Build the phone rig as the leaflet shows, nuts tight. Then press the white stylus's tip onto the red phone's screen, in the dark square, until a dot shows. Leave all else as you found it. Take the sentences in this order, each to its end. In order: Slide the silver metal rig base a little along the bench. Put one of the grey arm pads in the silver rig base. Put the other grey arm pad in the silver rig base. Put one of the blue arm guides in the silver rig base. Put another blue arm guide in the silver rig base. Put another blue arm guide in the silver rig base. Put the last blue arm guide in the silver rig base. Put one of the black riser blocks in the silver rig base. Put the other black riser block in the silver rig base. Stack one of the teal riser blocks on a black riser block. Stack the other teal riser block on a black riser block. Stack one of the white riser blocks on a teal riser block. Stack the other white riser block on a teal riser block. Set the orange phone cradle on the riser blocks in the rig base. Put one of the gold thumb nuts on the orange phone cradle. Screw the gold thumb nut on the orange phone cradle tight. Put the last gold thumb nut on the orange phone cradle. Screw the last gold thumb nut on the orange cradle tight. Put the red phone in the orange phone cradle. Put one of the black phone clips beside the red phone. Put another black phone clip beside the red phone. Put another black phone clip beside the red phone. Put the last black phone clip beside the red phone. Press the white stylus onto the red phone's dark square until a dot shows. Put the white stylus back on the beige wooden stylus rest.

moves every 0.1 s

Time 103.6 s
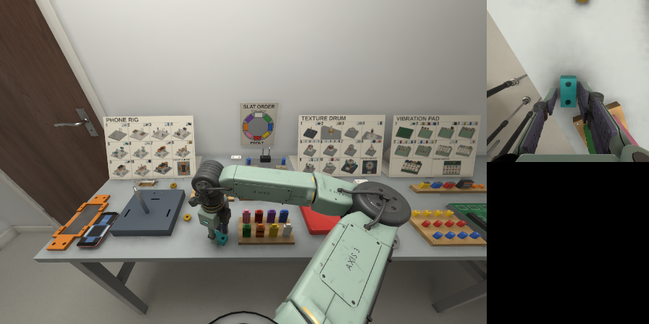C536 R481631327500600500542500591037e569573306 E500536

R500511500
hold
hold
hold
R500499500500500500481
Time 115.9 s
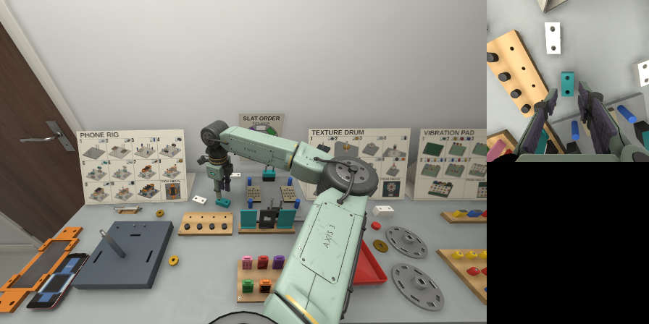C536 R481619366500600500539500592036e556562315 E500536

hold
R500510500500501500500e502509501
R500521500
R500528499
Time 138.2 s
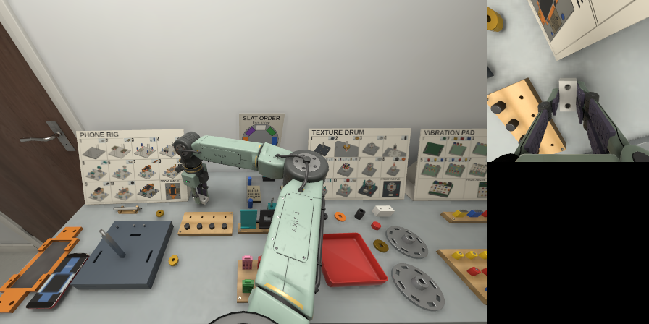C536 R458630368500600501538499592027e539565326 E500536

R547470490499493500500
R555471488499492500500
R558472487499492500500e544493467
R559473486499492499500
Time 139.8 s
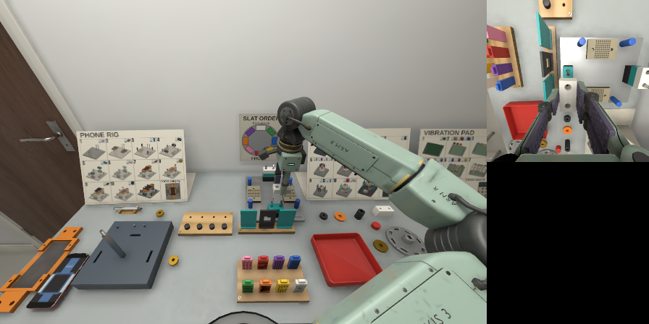C536 R534598350500600500501500600027e583556276 E500536

hold
hold
hold
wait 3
R497509500
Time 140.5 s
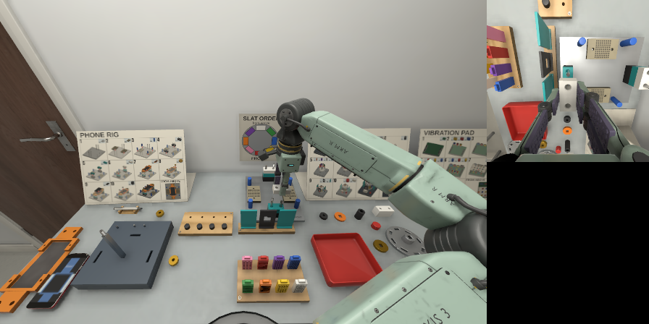C536 R534598350500600500501500600027e583556276 E500536

R494517500
R494521501500499500500
R497519501
R499515500
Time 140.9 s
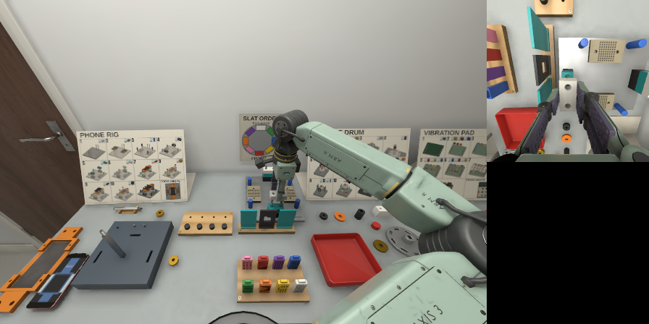C536 R532606350500600500500500600027e583560277 E500536

R500513500
R500512500
R500513500
R500516500
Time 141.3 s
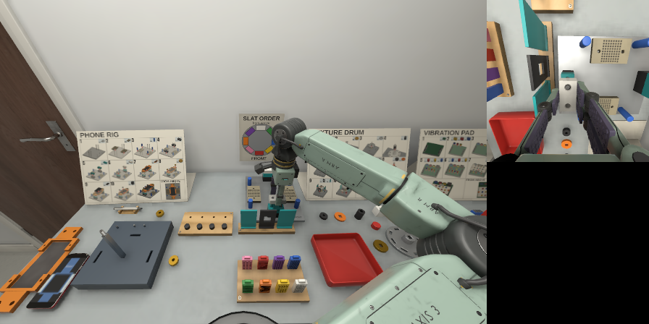C536 R532611350500600500500500600027e584562277 E500536

R500519500
R500518500
R500513500
R500506500
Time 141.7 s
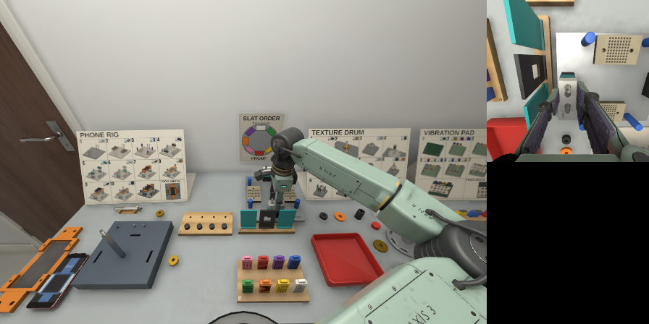C536 R532618350500600500500500600027e585565277 E500536

R500502500
hold
hold
R500502500500500500514
R500502500500500500509
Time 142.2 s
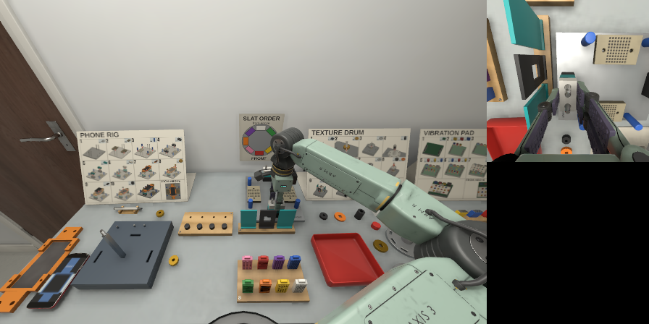C536 R532618351500600500500500600027e585565277 E500536

hold
hold
hold
hold
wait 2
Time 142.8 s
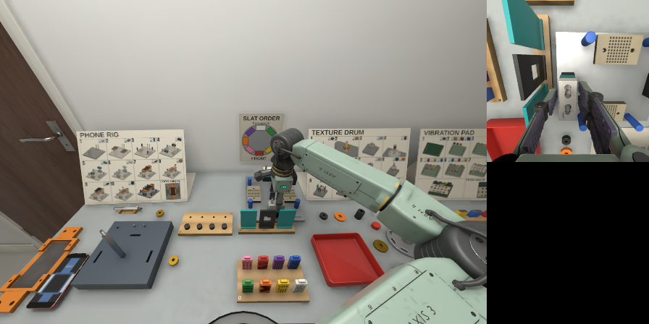C536 R532618350500600500500500600036e585566277 E500536

R500490500
R500478500
R499464500
R495459499499501500540
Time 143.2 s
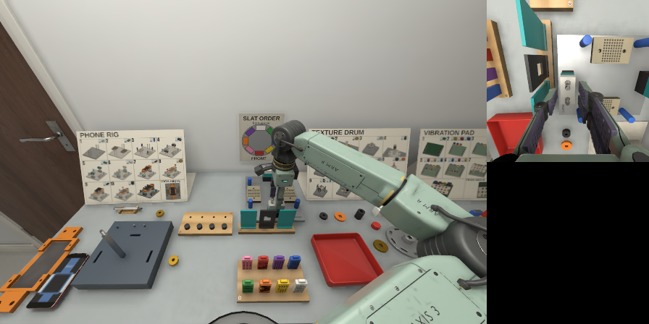C536 R532610350500600501500499600036e584562277 E500536

R476466496499506500540
R454477493500512500540
R439492490500515500540
R435501490500516500540
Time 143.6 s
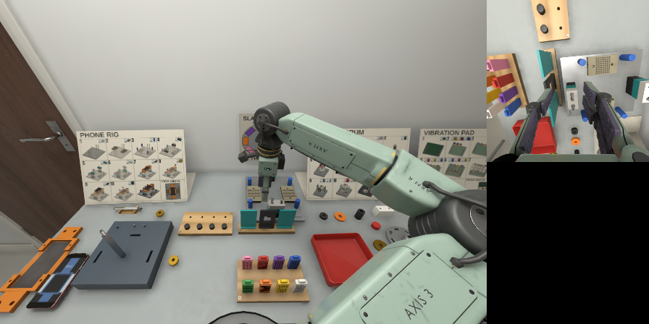C536 R516600348500600500514500599058e578553284 E500536

R433507489500516500540
R432508489500517501540e472493538
R432507489500517501533e469501542
R432506490500517501500e464507546
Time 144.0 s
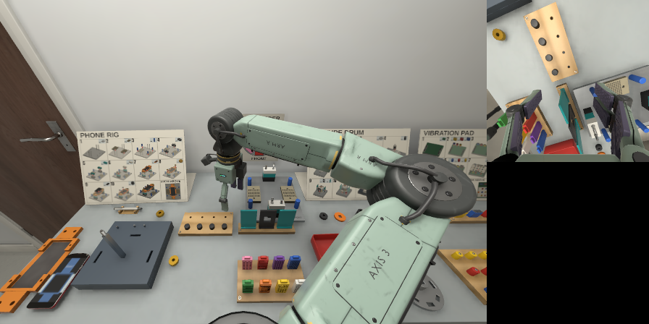C536 R489603344500600500537500593093e567549299 E500536

R433506490500516501500e459506544
R433506490500516501500e455499539
R433506489500516501500e450505539
R434505489500516501500e447505535
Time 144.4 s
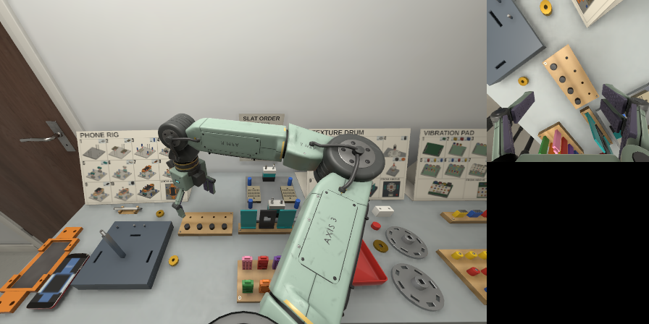C536 R461605340501600500557500582108e548550316 E500536

R433506489500517501500e443501530
R434506491500517501500e441496523
R435506490501516501500e440508523
R436506489501516501500e440511519
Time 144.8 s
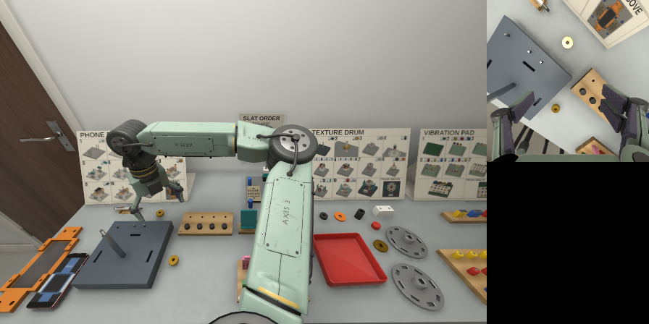C536 R434607336501600500575500567108e524551327 E500536

R433506488500517501500
R434506489500517501500
R433506490501516501500
R432506490501516501500
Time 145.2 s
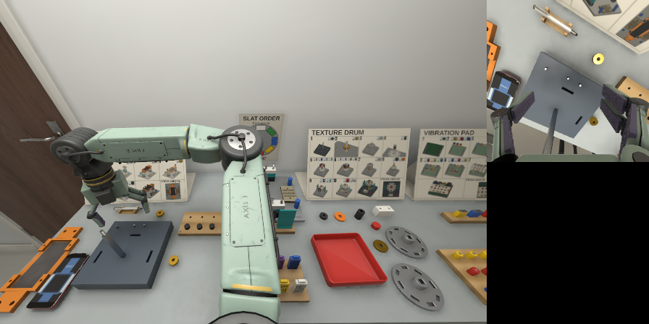C536 R407610331500600499588500547108e497552331 E500536

R432505490501517501500
R433505490501517501500
R434505491501516501500
R435506491500516501500
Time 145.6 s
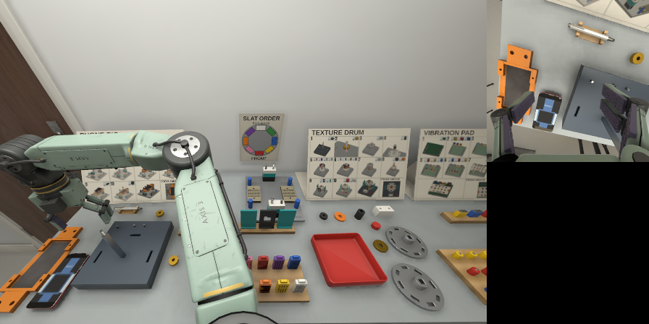C536 R383612327501600500596499528108e469554325 E500536

R436506491501516501500
R439506492501515501500
R452509494501512501500
R464514496501509501500
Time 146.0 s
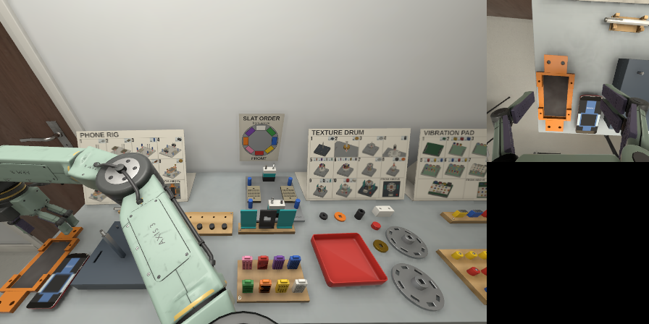C536 R355615322501600499600499505108e444560312 E500536

R481517500
R493516502501502501500
R499510504
hold
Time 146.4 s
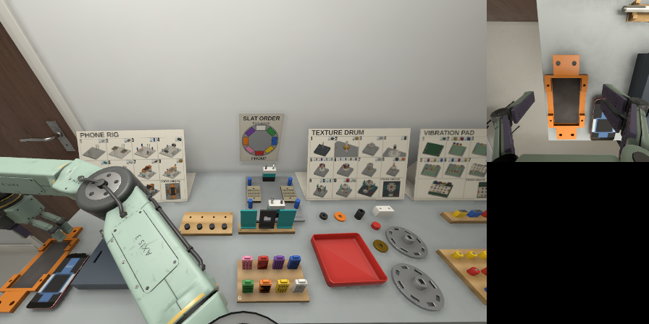C536 R350621322501600500600499500108e439564308 E500536

hold
hold
hold
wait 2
R499511500
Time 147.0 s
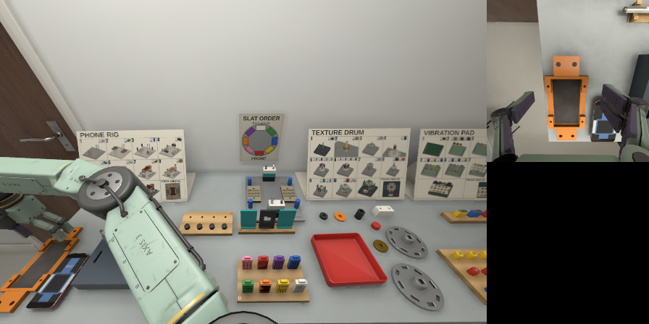C536 R350621322500600500600500501108e439564308 E500536

R498522500
R498530500
R499528500
R500525500
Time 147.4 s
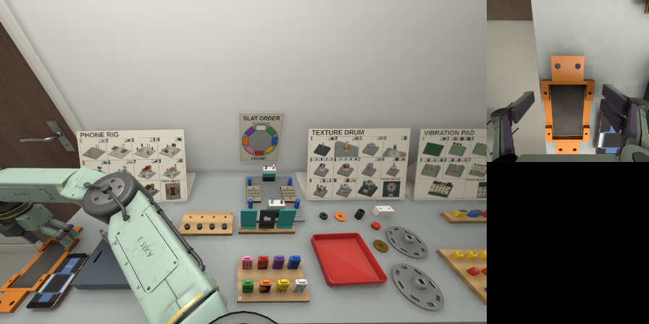C536 R350632322500600500600500501108e439569309 E500536

R500519501
R500511501
hold
hold
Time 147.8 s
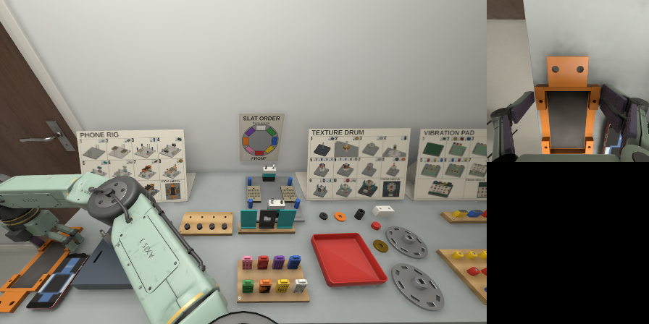C536 R350637322500600500600500501108e439571309 E500536

hold
R500500500500500501480
hold
R500500500500500500500
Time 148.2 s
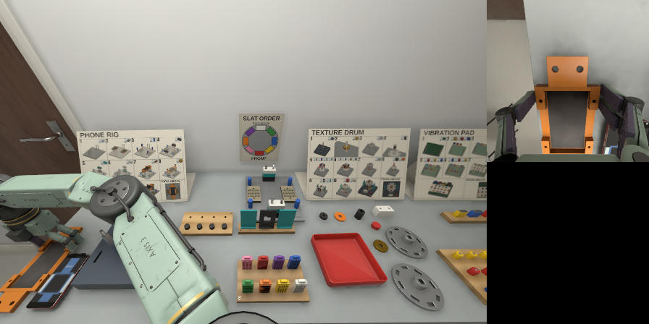C536 R350637322500600500600500501099e439571310 E500536

hold
hold
hold
hold
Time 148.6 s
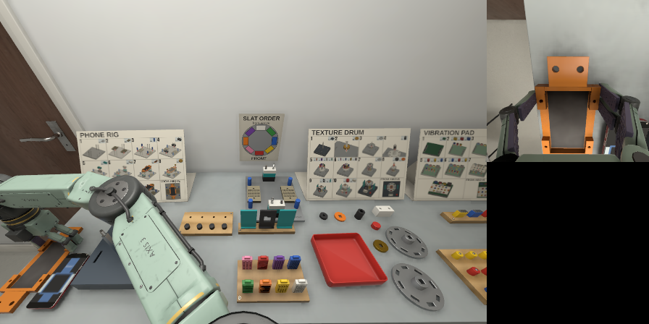C536 R350637322500600500600500501098e439571310 E500536

hold
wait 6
R500498500
R500488500
R500475500
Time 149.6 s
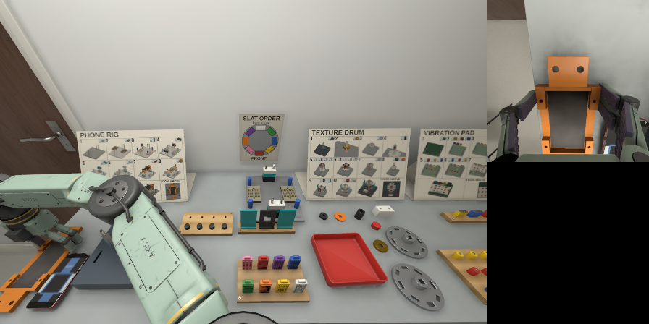C536 R350635322500600500600500501098e439570309 E500536

R500458500
R500446500
R500437500
R500435500
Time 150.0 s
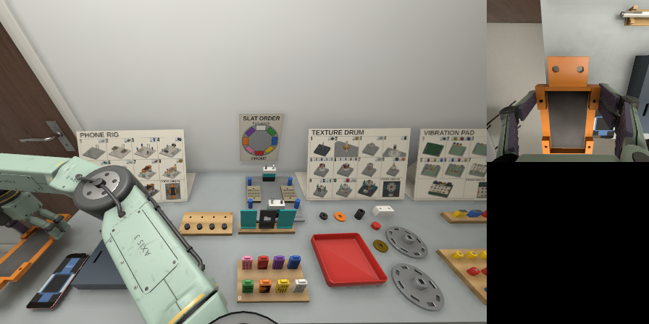C536 R350615322500600500600500501098e439561307 E500536

R503434501
R508436503
R523443508
R538457514
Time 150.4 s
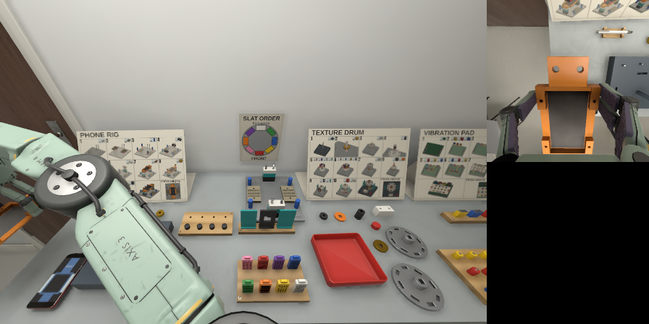C536 R354589324500600500600500501098e439550302 E500536

R553476521
R560492522
R563503522
R564506523
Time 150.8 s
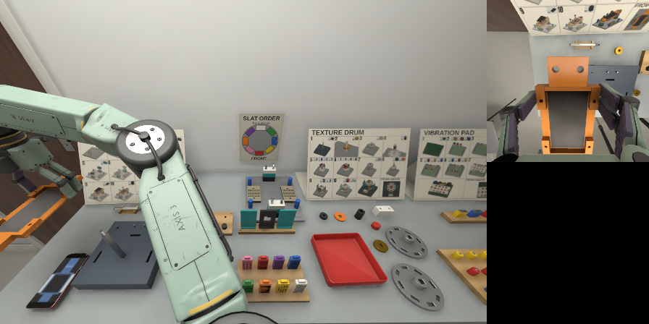C536 R376583332499600501600501501098e464542317 E500536

R564507523
R564507523e563501520
R565508523e562512519
R565508524e560515515
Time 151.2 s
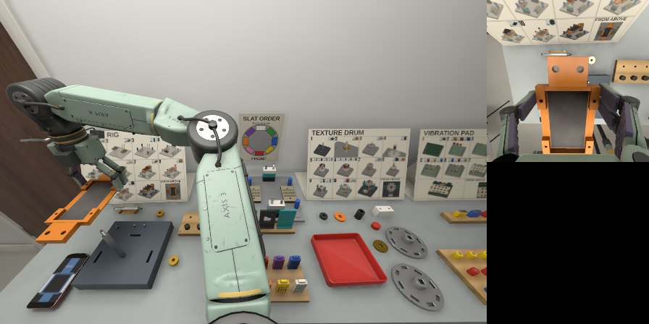C536 R402586341499600501600501501098e490543326 E500536

R564508524
R564507524
R562507523
R561507523
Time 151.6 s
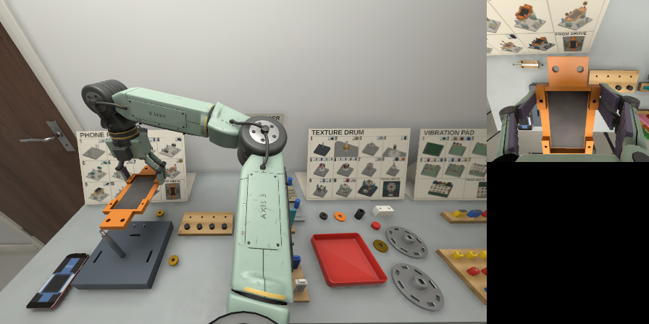C536 R428588351499600500600501501098e513546327 E500536

R563507524
R562507523
R563507523
R562507523
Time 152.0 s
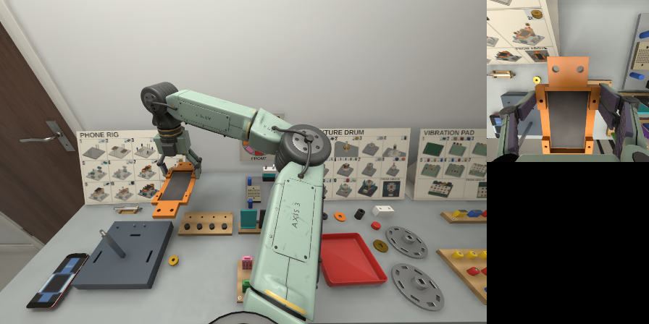C536 R450591359499600500600501501098e534549323 E500536

R562506523500501499500e539505483
R564507524e537505482
R563506523
R562506522
